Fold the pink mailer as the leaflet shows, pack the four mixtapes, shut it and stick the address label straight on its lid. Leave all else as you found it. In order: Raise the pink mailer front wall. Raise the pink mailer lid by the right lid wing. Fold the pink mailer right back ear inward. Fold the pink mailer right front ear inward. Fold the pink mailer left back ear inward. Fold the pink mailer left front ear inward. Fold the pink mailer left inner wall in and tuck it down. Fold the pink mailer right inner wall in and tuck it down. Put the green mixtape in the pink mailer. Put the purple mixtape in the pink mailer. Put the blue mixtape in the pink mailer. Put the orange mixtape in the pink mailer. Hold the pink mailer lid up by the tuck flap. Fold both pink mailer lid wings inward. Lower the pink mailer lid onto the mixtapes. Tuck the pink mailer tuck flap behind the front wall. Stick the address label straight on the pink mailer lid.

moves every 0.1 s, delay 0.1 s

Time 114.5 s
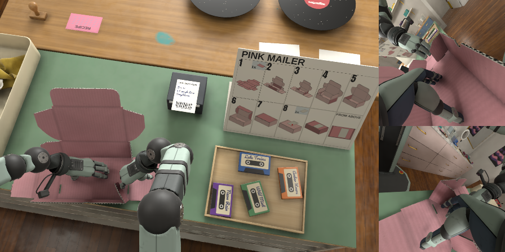C567 R463766313500600500405500468055t512490603i513579606m505537562r492534555e490676276 L427770319501600501400501491081t512511603i518412605m503410605r489410603e361682277

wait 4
Ri501501500
hold
Lm500502501
hold
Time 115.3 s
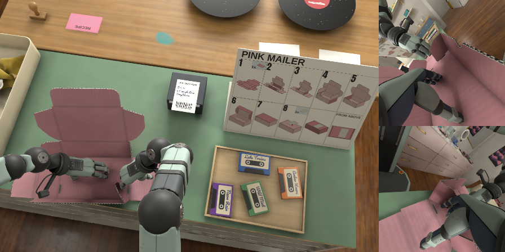C567 R463766314500600500405500468055t513490603i514579606m505537562r492534555e490676276 L427770319501600501400501491081t512511603i518412605m503410605r489410603e361682277

hold
Ri500500501
Ri500500501
Ri499500500
Ri500501499
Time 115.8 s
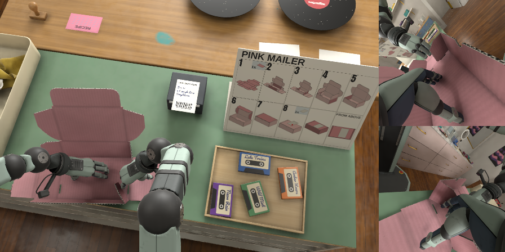C567 R463766313500600500405500468055t513490603i513579607m505537562r492534555e490676276 L427770319501600501400502491081t512511603i518412605m503410605r489410603e361682277

Ri500503499
Ri500505499
Ri500505499
hold
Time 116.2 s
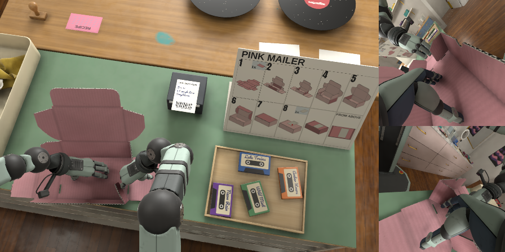C567 R463766313500600500405500468056t513490603i513580606m505537562r492534555e490676276 L427770319501600501400502491081t512511603i518412605m503410605r489410603e361682277

Ri499504499
hold
hold
Ri500502499
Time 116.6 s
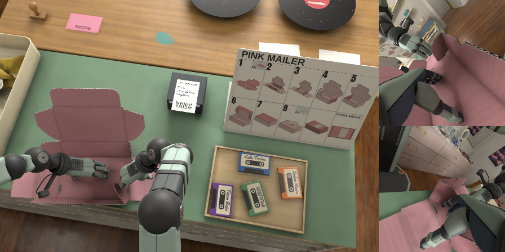C567 R463766313500600500405500468057t513490603i513583606m505537562r492534555e490676276 L427770319501600501400502491081t512511603i518412605m503410605r489410603e361682277

Ri500502499
hold
hold
R499500497i500501500
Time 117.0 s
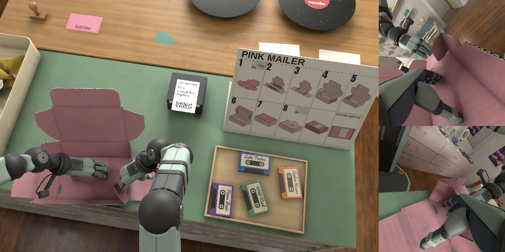C567 R463766313500600500405500468057t513490603i513583605m505537562r492534555e490676276 L427770319501600501400502491081t512511603i518412605m503410605r489410603e361682277

R497500495
R495500493i501500500
R495499493i501499500
R498499495
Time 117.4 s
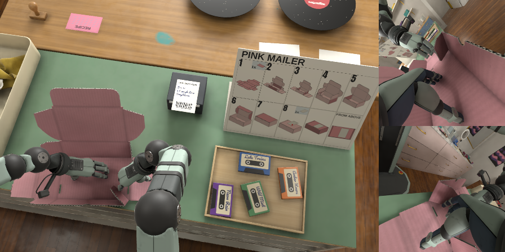C567 R461766311501600500405500468057t513490603i513582605m505537562r492534555e488674275 L427770319501600501400502491081t512511603i518412605m503410605r489410603e361682277

hold
R500500498i501500500
hold
Ri501499501
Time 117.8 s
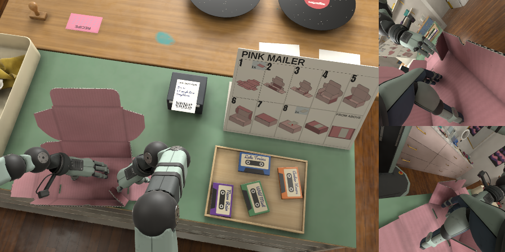C567 R461766311500600500405500468056t513490603i513581605m505537562r492534555e488674275 L427770319501600501400502491081t512511603i518412605m503410605r489410603e361682277

hold
hold
hold
hold
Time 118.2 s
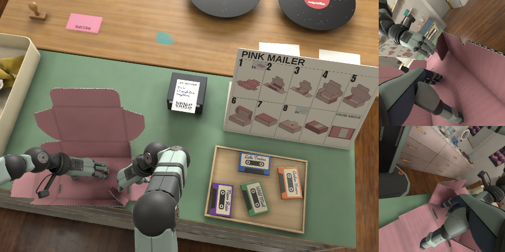C567 R461766311500600500405500468055t513490603i514579606m505537562r492534555e488674275 L427770319501600501400502491081t512511603i518412605m503410605r489410603e361682277

hold
Ri500502499 Lm499501500
hold
Ri499503499
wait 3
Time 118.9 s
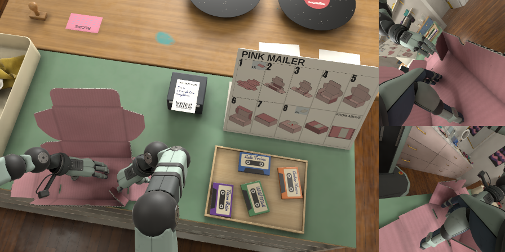C567 R461766311500600500405500468056t513490603i513581606m505537562r492534555e488674275 L427770319501600501400501491081t512511603i518412605m503410605r489410603e361682277

Ri500501500
Lm500502501
hold
Ri501501500
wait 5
Ri500502500
Ri500502499
hold
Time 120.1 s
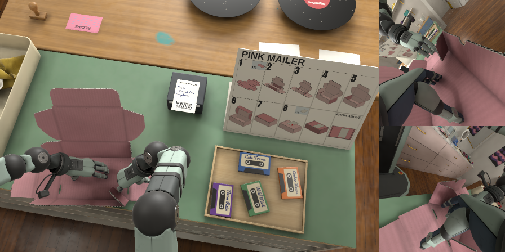C567 R461766311500600500405500468056t513490603i513581606m505537562r492534555e488674275 L427770319501600501400501491081t512511603i518412605m503410605r489410603e361682277

Ri500502499
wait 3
Ri500501500
Ri501500500
hold
Ri500499500
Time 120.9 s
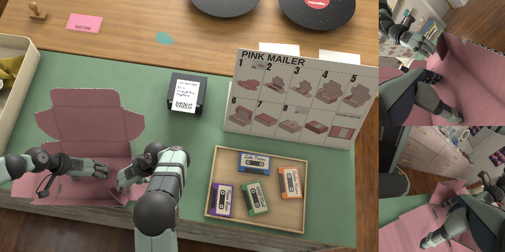C567 R461766311500600500405500468056t513490603i513581605m505537562r492534555e488674275 L427770319501600501400501491081t512511603i518412605m503410605r489410603e361682277

Lm500502501
hold
Ri500499501
hold
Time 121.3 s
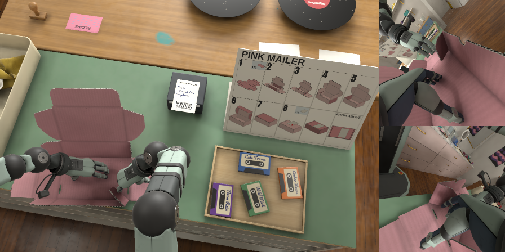C567 R461766311500600500405500468056t513490603i513579606m505537562r492534555e488674275 L427770319501600501400502491081t512511603i518412605m503410605r489410603e361682277

hold
Ri501500500
Ri501501500
Ri501502499
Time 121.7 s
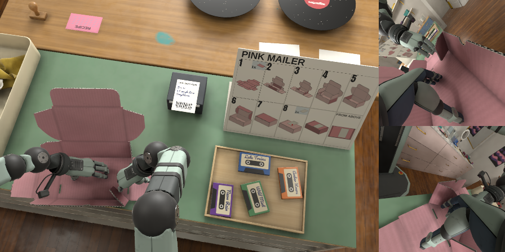C567 R461766311500600500405500468055t513490603i513578606m505537562r492534555e488674275 L427770319501600501400502491081t512511603i518412605m503410605r489410603e361682277

Ri500503499
Ri500504499
hold
hold
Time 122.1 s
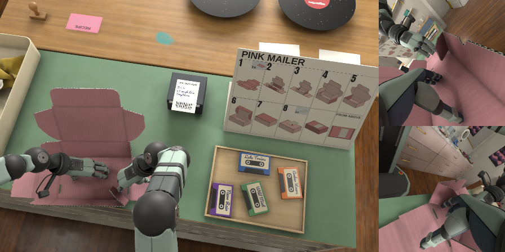C567 R461766311500600500405500468056t513490603i513580606m505537562r492534555e488674275 L427770319501600501400502491081t512511603i518412605m503410605r489410603e361682277

R502499501 L499501499
R511495506500502500500 L499495498
R521490512500504500500 L497488498500501501500
R525482512500507500500i500503499 L492478498500500500500m500500499
